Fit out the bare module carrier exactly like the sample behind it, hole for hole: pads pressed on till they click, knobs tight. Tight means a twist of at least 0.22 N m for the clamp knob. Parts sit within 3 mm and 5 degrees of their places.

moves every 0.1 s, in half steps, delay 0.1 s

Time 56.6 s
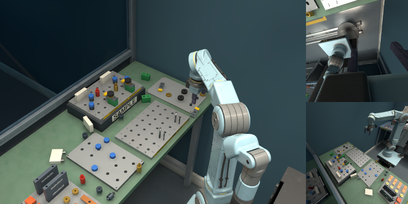C541 R552727515499600500559501581072e567675435

hold
B500495500
B500482500
B500467500
B500457500
B500455501
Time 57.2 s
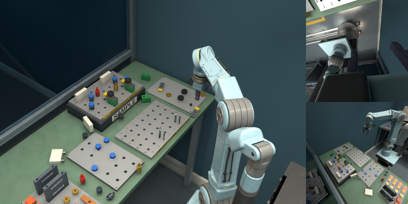C541 R560727525499600500559500581072e575675445

B500461501
B500477500
hold
hold
hold
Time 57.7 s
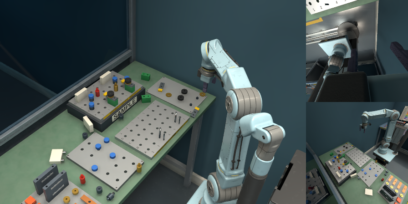C541 R566727533499600500559501581072e581675453

hold
hold
hold
hold
B500505500
B500516500
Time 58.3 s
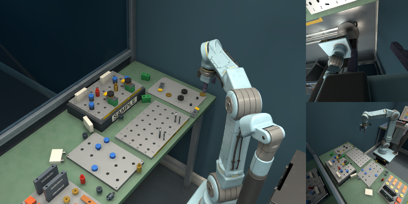C541 R566727533499600500559501581072e581675453

B500530500
B500543499
B500551499
B500554500
B500554500
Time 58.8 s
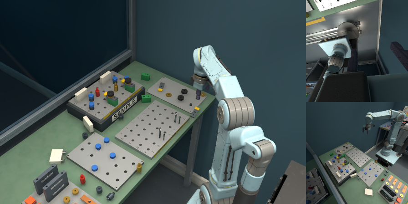C541 R554727517499600500559501581072e567675434

B500546499
B500535499
B500521500
hold
hold
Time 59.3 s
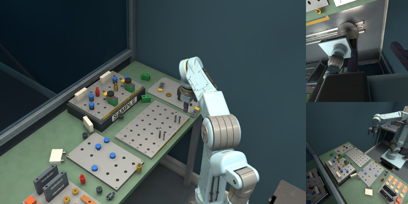C541 R542727500499600500559500581072e557675420

hold
hold
hold
hold
R500480500
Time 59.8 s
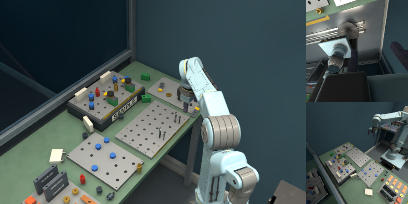C541 R543727501499600500559501581072e558675421

R500452500
R500418500
R496394500
R474392500500504500500
R448410500501510503500
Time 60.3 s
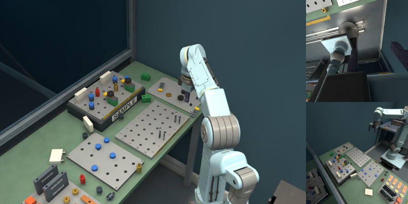C541 R542707501499600501559500580072e557675423

R416458500504516506500
R390508500506518507496
R382540498506518507500
R382550497506520507496
R385550495506520507500
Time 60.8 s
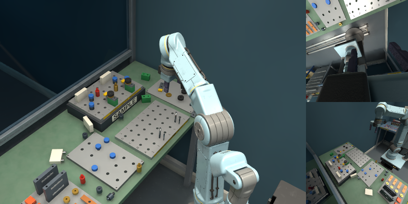C541 R512706500494600506573500569067e552675427

R384550497507520505500
R384552497508520506500
R384552497508520506497
R386550498508520506500
R386550498508520506500
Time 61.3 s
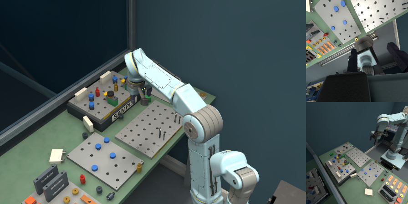C541 R484718499492599513583500555064e541678434

R387550496508520506500
R386550498508518506497
R388550499507518505500
R384552497507520503500
R384552497509520504500
